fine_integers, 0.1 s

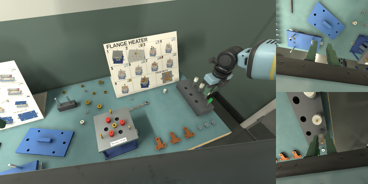R 493 -413 109, 0 -2 -100, 23 -97 2, 20. L 342 398 251, 0 0 -100, 22 -98 0, 26. Base. Head -7 50. Camera 121 -9 613, 63 -8 -77, -12 -99 0
49304,-41329,10896,31051,3629,20,1979,34163,39787,25105,31193,3473,40,2573,0,0,0,-1214,8785

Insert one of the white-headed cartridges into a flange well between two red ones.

49295,-41331,10923,31054,3625,17,0,34157,39785,25104,31193,3472,39,2573,-9,-2,0,-1216,8782
